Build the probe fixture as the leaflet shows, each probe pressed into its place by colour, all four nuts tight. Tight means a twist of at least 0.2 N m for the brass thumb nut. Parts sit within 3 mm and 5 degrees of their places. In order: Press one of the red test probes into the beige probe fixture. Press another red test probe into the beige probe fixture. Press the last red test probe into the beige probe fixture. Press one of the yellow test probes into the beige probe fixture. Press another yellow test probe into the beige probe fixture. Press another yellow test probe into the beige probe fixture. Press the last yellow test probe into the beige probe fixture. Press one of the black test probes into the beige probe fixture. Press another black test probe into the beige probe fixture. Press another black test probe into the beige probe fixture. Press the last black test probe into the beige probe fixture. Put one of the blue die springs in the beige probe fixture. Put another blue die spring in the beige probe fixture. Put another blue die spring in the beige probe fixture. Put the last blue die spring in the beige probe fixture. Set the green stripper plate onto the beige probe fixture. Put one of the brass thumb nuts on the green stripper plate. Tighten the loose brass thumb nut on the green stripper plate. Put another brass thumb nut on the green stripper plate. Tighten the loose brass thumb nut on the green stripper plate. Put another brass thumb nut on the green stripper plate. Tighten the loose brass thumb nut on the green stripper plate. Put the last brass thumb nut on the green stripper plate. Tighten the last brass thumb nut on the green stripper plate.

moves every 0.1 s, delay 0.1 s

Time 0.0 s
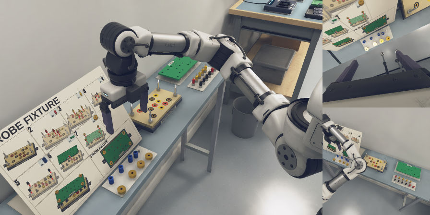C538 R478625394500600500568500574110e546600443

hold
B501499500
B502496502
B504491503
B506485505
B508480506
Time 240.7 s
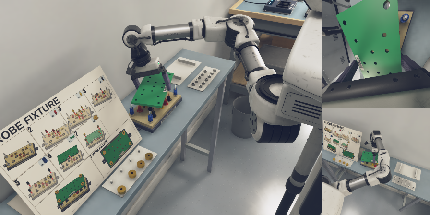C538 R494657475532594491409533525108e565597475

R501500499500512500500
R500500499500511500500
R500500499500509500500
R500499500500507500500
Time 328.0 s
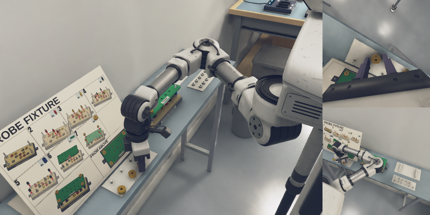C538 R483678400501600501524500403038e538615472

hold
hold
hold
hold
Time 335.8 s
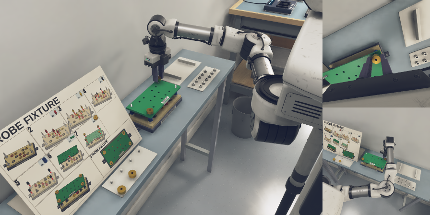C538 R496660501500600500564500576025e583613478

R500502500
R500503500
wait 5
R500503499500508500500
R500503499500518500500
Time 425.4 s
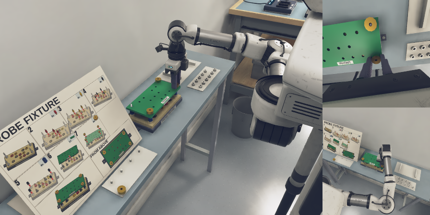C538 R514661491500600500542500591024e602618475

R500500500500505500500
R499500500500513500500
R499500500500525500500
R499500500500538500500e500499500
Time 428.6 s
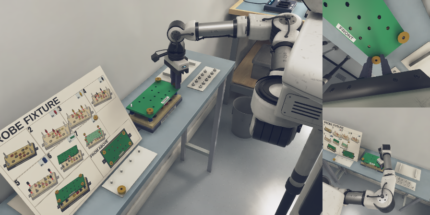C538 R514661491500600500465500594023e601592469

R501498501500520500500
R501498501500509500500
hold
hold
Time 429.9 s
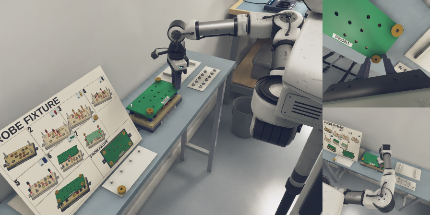C538 R514661491500600500463500593035e601592469

R500501500500458500500e502515505
R500501500500450500500
R500501500500446500500
R500500500500445500500
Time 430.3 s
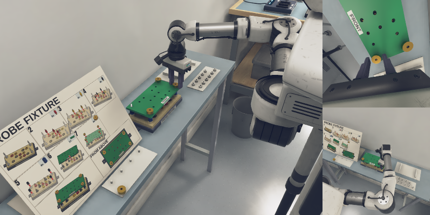C538 R514661491500600500414500551035e602598471

R500500500500445500500
R500500500500445500500
R500500500500445500500
R500500500500445500500
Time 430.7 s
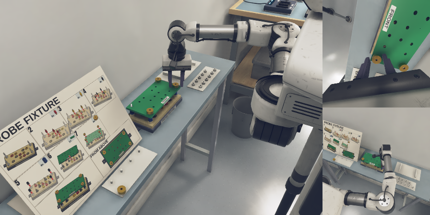C538 R514661491500600500403500476035e603603472

R500500500500445500500
R500500500500445500500
R500500500500445500500
R500500500500445500500
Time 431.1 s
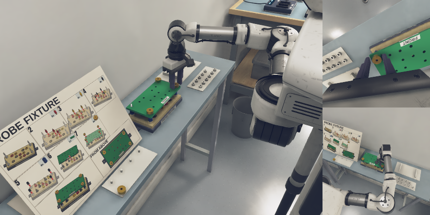C538 R514661491500600500448500415035e603607473

R500500499500445500500
R499500499500445500500
R500500500500445500500
R500500500500445500500
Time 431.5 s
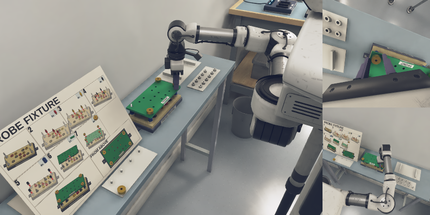C538 R514661491500600500523500403035e602610474

R500500500500445500500e500511502
R499500500500445500500
R499500501500445500500
R499500501500445500500
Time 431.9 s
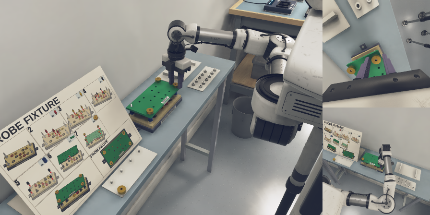C538 R514661491500600500584500446035e602614474

R499500500500445500500
R500500500500445500500
R500501499500445500500
R500500499500445500500
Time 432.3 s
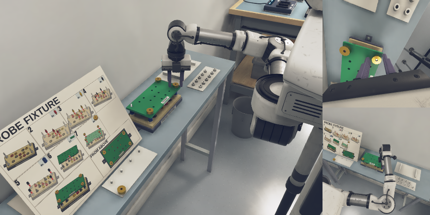C538 R514661491500600500598500521035e602616475

R500500500500445500500
R501500500500447500500e498508501
R501501500500453500500
R500501500500462500500
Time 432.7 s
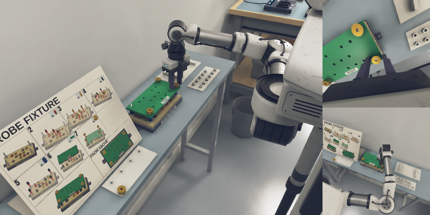C538 R514661491499600500559501581035e602619475

R499500500500478500500
hold
R500500500
hold
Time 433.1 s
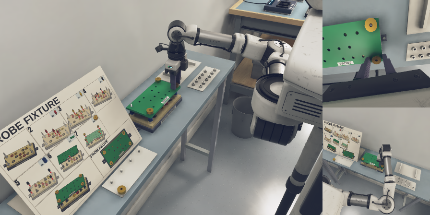C538 R514661491500600499542501591035e601619475

hold
R500500500500500500465
hold
hold
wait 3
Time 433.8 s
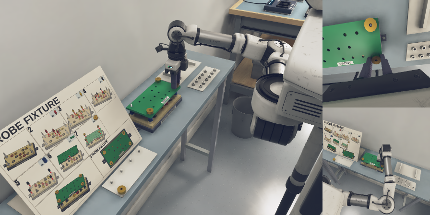C538 R514661491500600499542501591024e602619475

R500500500500504500500
R500499500500512500500
R500499500500525500500
R501500500500538500500
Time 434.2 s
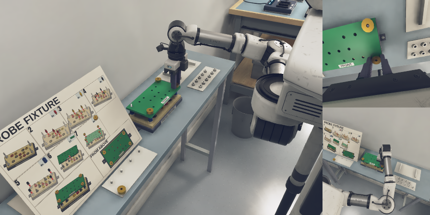C538 R514661491499600500557501582024e602618475

R501499500500548500500
R501499500500553499500
R501499501500554499500
R500499501500554500500
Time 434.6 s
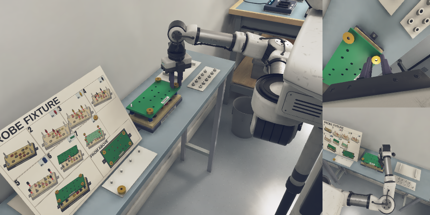C538 R514661491500600500597500525023e602616475

R501499501500555500500
R501499501500555500500
R501499501500555500500
R501499501500554500500e500496499
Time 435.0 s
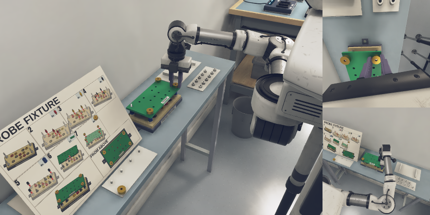C538 R514661491499600500587500451023e602614474

R501499501500554500500
R501500502500555500500
R501500501500555499500
R501500501500555499500
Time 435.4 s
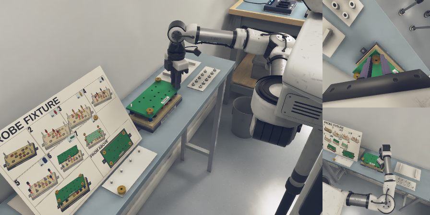C538 R514661491500600500529500404023e602611474

R501500501500554500500
R501500501500552500500
R501500501500545500500
R501500501500534500500
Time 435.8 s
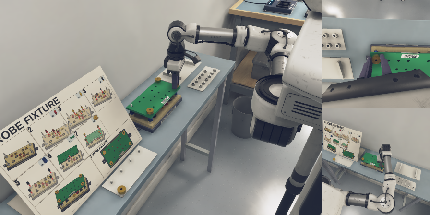C538 R514661491500600500459500409023e603608473

R501500501500521500500e500500500
hold
hold
hold
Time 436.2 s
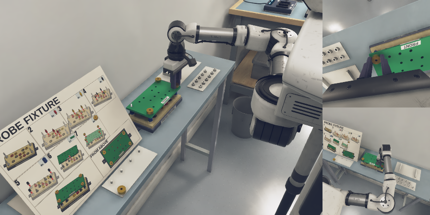C538 R514661491500600500443500418023e603608473

R501500501500506500500
R501500501500511500500
R501500501500514500500
R501499501500514500500
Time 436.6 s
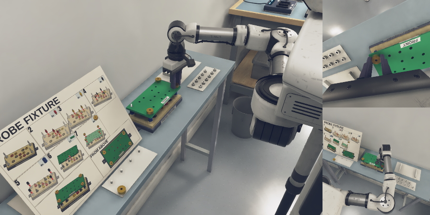C538 R514661491500600500433500426023e603607473

R501499501500509500500
hold
hold
R501499501500506500500
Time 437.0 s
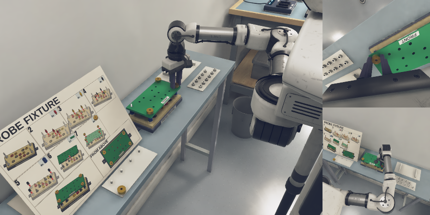C538 R514661491500600500427500432023e603606473

R501499501500511500500
R501499501500514500500
R501499501500513500500
R501499501500509500500
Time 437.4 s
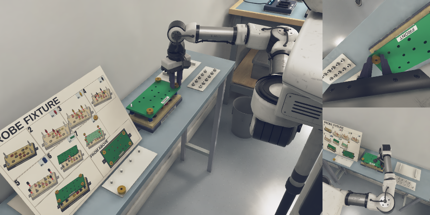C538 R514661491500600500416500446023e603605473

hold
hold
R501500501500506500500
R501499501500511500500
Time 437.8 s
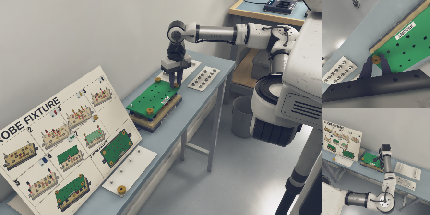C538 R514661491500600500413500451023e603605473

R501499501500514500500
R501499501500514500500
R501499501500509500500
hold
